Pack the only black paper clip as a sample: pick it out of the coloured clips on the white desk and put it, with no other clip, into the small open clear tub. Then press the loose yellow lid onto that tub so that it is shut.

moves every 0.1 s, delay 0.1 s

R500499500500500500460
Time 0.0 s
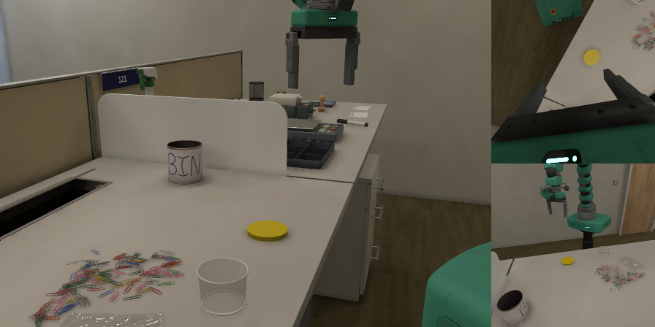C516 R535527469500600501410500456110e562432423

R494501498500497501460
R485507495500493502460
R475513491501489503460
R467517489501485504460
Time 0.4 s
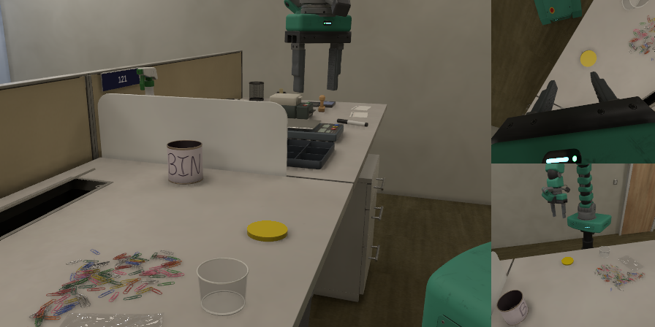C516 R531530468498600500413498450050e561433423

R462520486500483505478
R460523486500482505500
R459523486501481505500
R459523485501481506500
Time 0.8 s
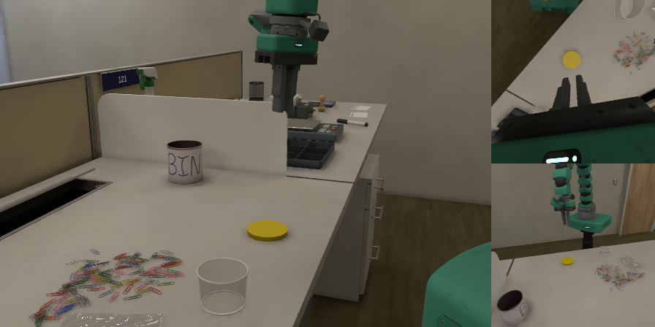C516 R515539463492600500428494431013e554438424

R459523485500481506500
R459523485500481506500
R459524484500482506500
R459523485501482506500
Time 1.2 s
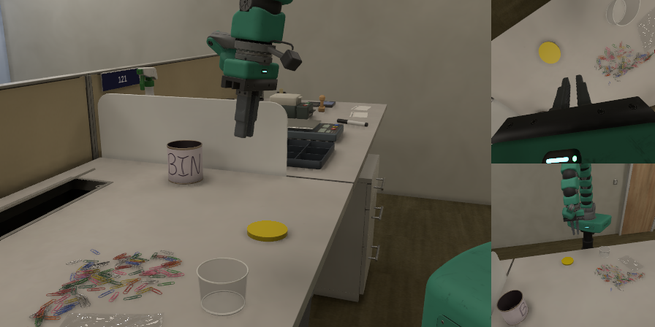C516 R497549457486599497450490414013e544445427

R459522485501481506500
R459523485500481506500
R459522485500481506500
R459523485501481506500
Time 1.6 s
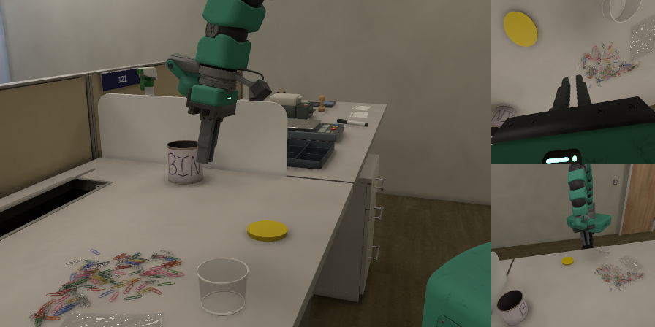C516 R480559452480598493476488404013e533454430

R460524484501482506500
R459522485501482507500
R459522485500481507500
R461524485500481506500
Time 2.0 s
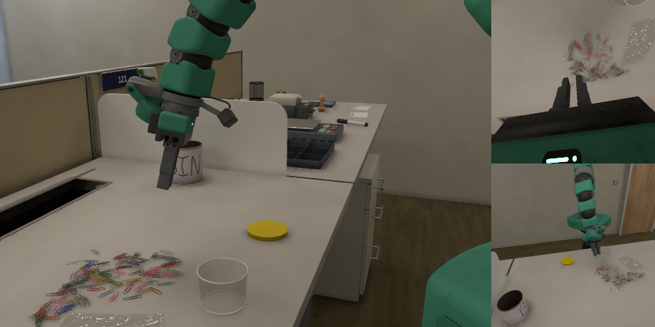C516 R463569446476596488503489401013e522465432

R462525485501482506500
R464526485501483506500
R467523487501484506500
R473520489500486505500
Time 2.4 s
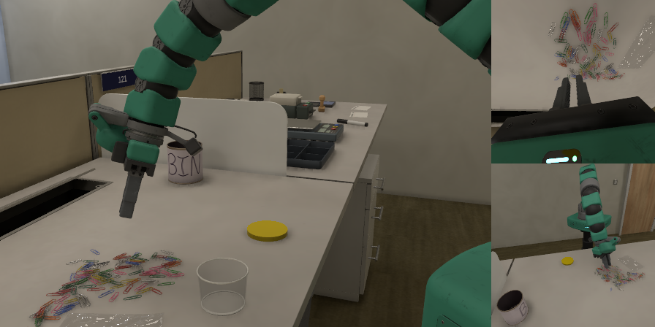C516 R447580440473595482529490405013e509478431

R480515492500489504500
R485512494501492503500
R491507496
R496501497500498501500
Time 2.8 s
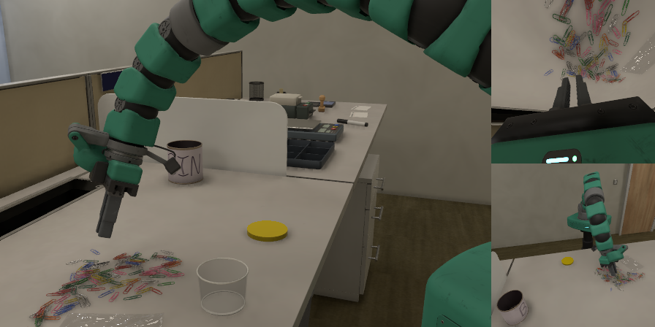C516 R439586437472594478543492410013e502488430

hold
hold
hold
hold
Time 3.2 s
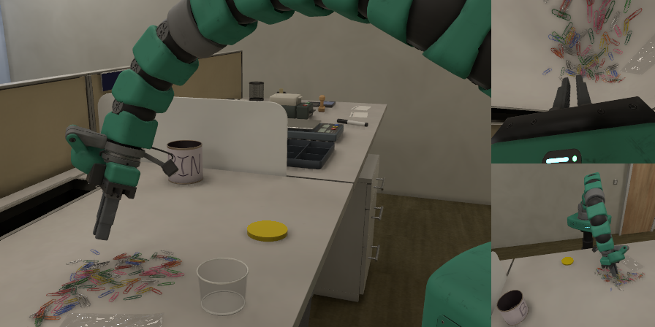C516 R438587437472593478544492411013e501489429

hold
R500497500
hold
hold
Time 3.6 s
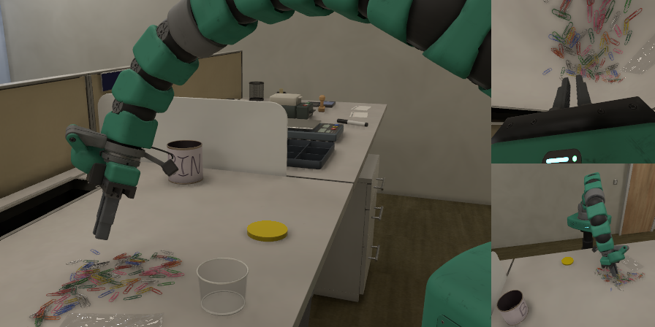C516 R438587437472593478544492411013e501489429

R501498500
hold
R500500500
R499507500
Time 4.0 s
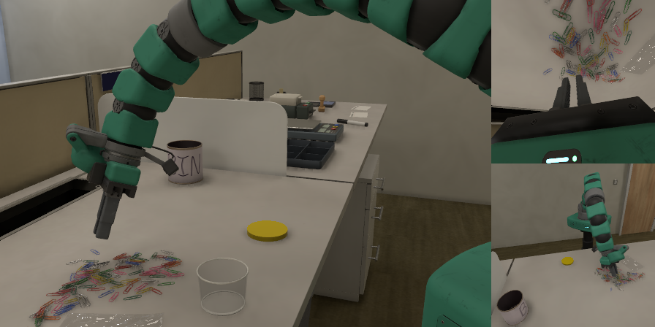C516 R439586437472593478544492411013e501489430

R498515500
R497518500
R497516499
R498511499501501501500
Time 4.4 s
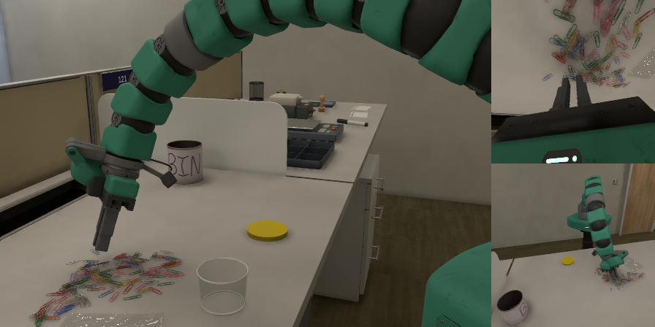C516 R437593437472593478544492411013e499494430

R499507500
hold
hold
hold
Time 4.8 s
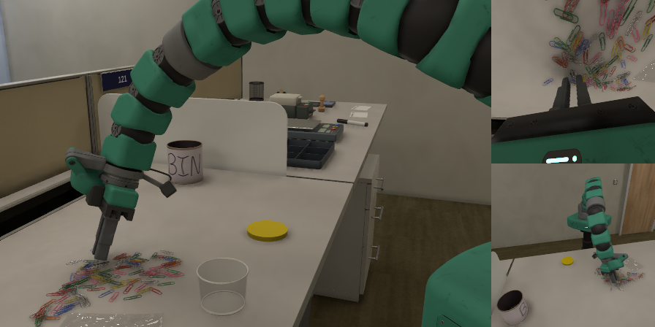C516 R437596437471593479544493410013e498497430

R500498499
hold
hold
R500498499
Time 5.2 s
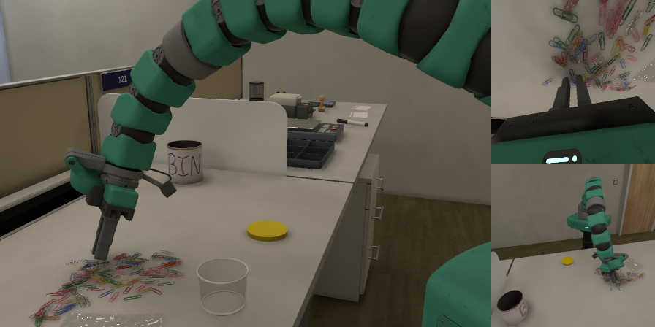C516 R437596437471593479544493410013e498497430

hold
hold
hold
hold
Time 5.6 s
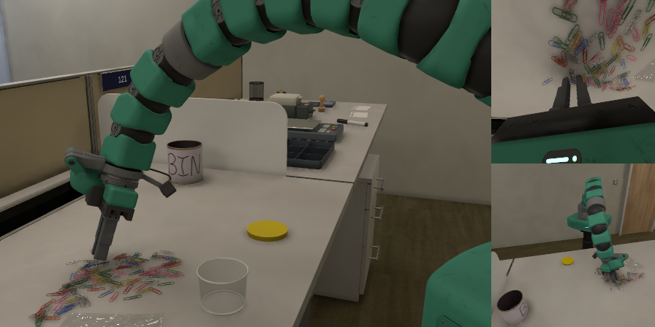C516 R437596437471593479544493410013e498497430

R501500499
R501501499
R501502499499499500500
R500501500
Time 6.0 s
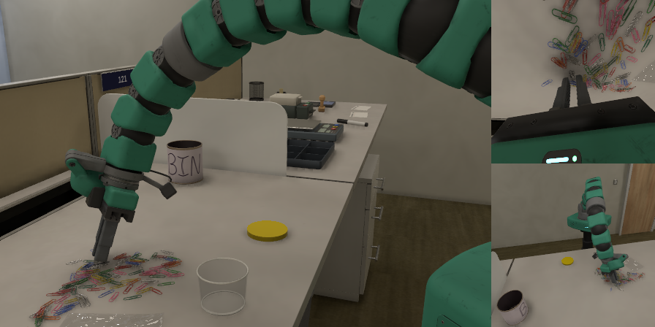C516 R437597437471593478544493410013e498497430

R500502500
R500502499
R501502499
R501501500
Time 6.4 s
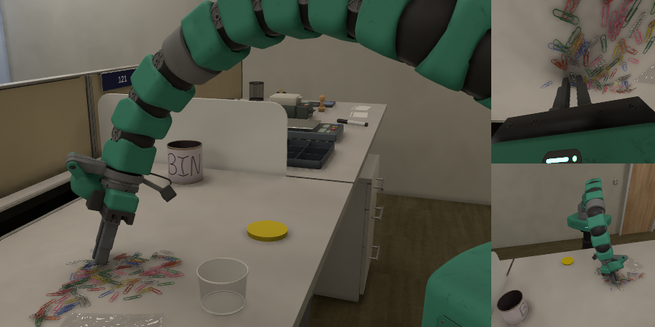C516 R437598437472593478544492411013e498499430

R500501500
R500502500
R500499500
hold
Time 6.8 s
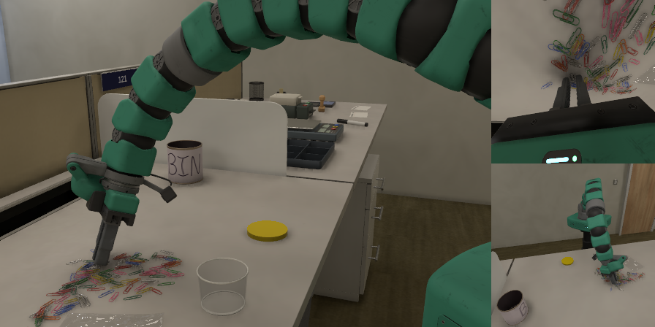C516 R437599437471593478545492411013e497499430

hold
hold
hold
hold
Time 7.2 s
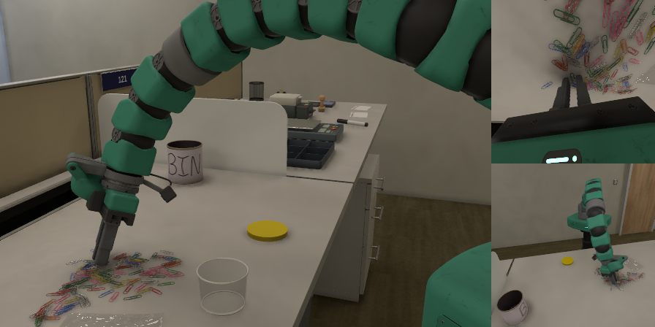C516 R437599437472593478544492411013e497499430

R501499500
R501499502
R501499504
R499499506
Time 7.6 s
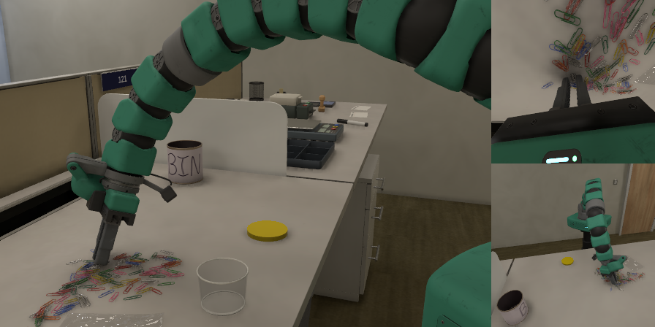C516 R437599438471593477545492411013e498499430

R497499508
R497499508501500500500
R498500505505501502500
R499500503509501503500
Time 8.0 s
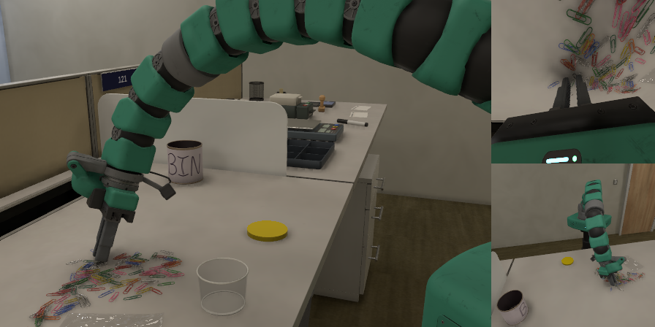C516 R436599440472593478545493411012e497500431

R501499502507500503500
R503499502
R503500503
R503499503
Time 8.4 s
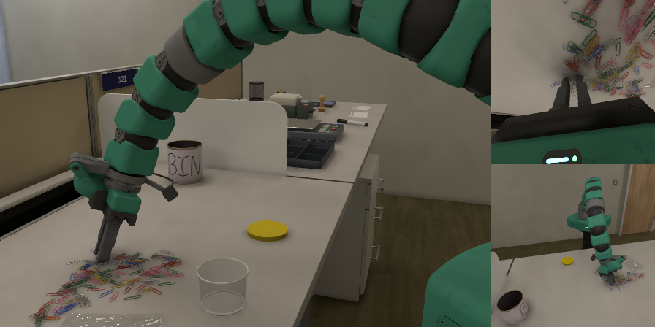C516 R437599442468594485544501410013e498498430

R502497502
R501495500500499499500
R503493495500492499500
R505493492499487500500
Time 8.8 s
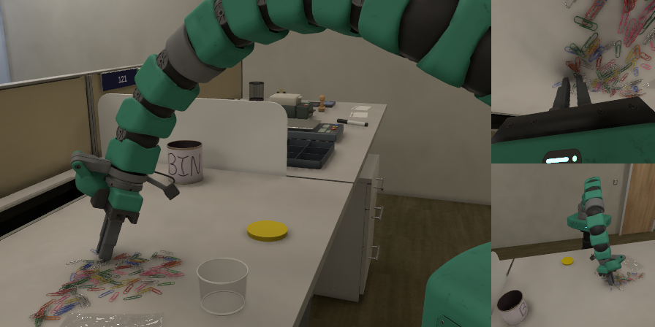C516 R437598442469594485546501411013e499497430

R504494494499489500500
hold
hold
hold
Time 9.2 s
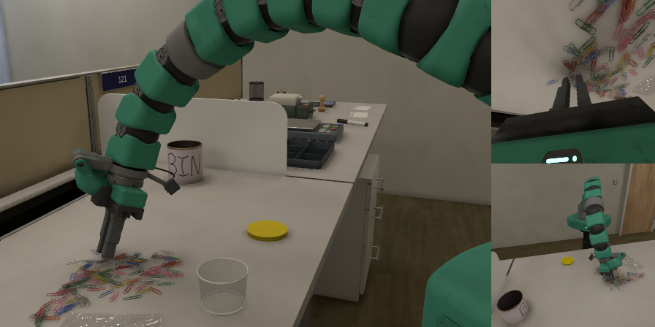C516 R439597440472594480556500417013e499497431

R500498499500499500500
R500498499500495500500
R500499500500490500500
R500499500500488501500
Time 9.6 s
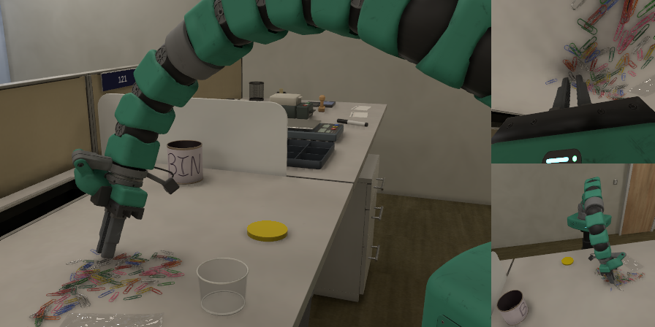C516 R439597440472594480559500419013e499497431

R500500500500487501500
R501500498500487500500
R501500499499488500500
R500500500500492500500
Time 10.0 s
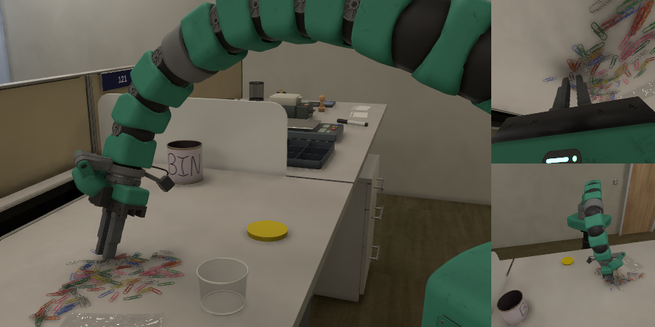C516 R439597440477594474574500433013e497500432

R500501500500497500500
R500502498
R501501499
R500501499
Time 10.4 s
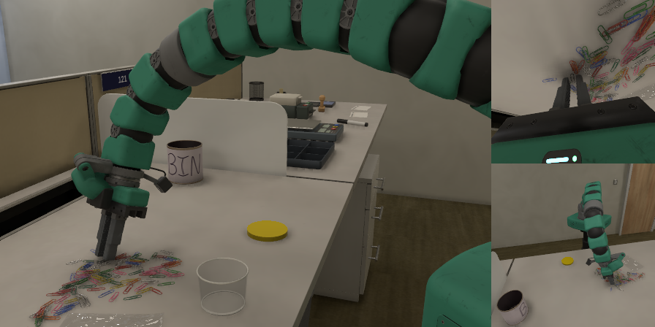C516 R438598440478594473577500436013e496502433

R500501499
R500502499
R500499499
hold
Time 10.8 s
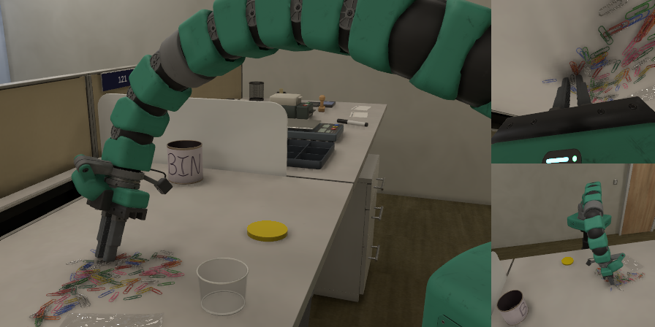C516 R438599440477594473577500436013e496502433

hold
hold
hold
hold
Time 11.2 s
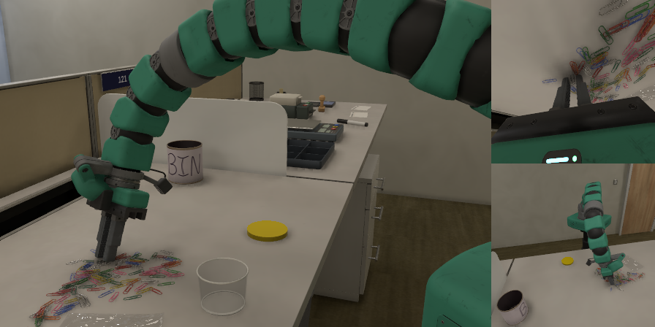C516 R438599440478594473577500436013e496502433

R501499499500500500497
hold
hold
R501499499500500500497
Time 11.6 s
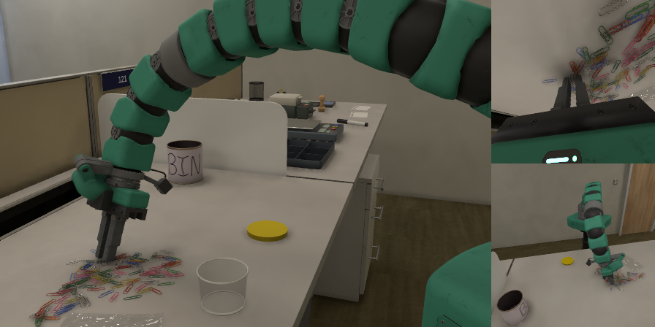C516 R438599440477594473577500436010e496502433

hold
hold
R500498500
R500493500
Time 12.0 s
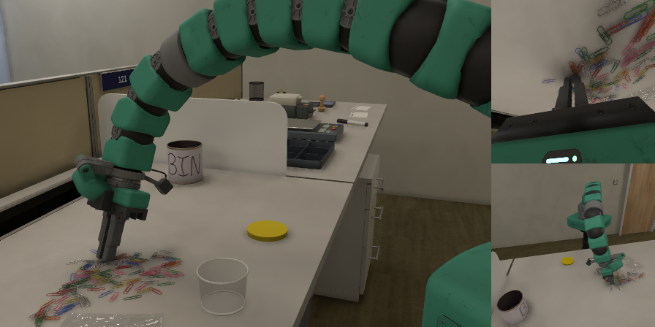C516 R439599440477594473577501436007e496502433

R499487499
R496479495
R494477492
R495484493
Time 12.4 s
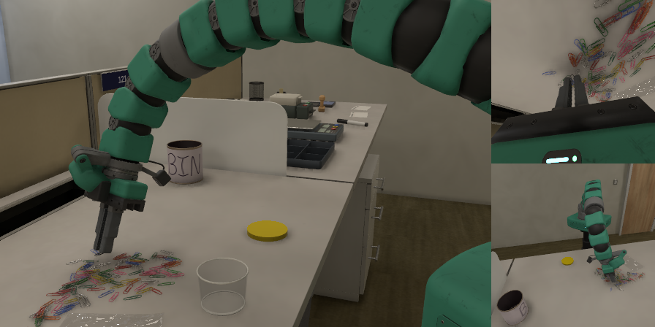C516 R437593439477594473577501436007e496499432

hold
hold
hold
hold
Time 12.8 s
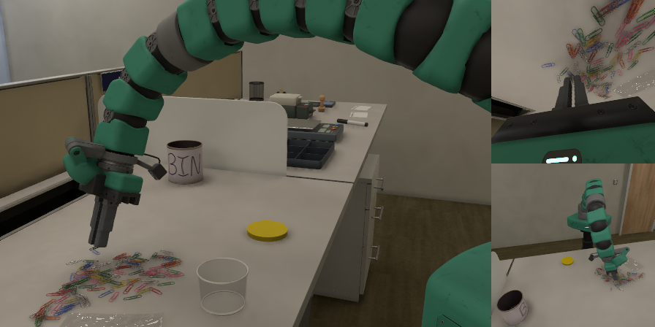C516 R437591438477594473577500436007e496496431

R506494496500504499500
R513489493500508499500
R519484490500513499500
R522481489500515499500
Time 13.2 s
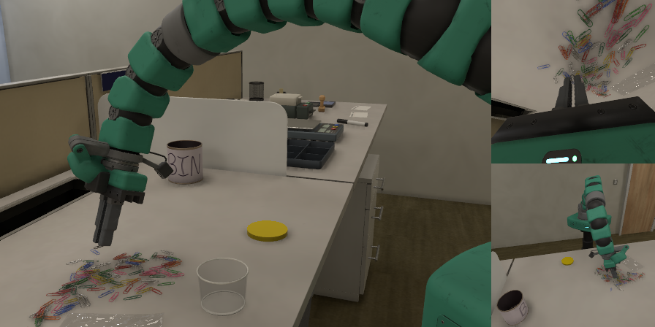C516 R440589436476594475572500431007e498493430

R525481486500517498500
R526480486501518498500
R527483485500518498500
R528484485500518498500
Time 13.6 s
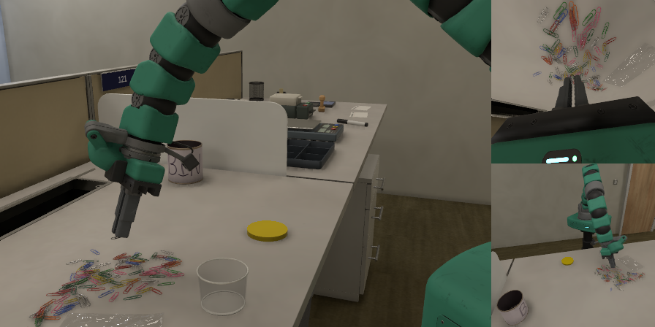C516 R450582430472594482552500415007e508479427

R528486485500518498500
R528488485500519498500
R529489486500519498500
R530492484500518497500
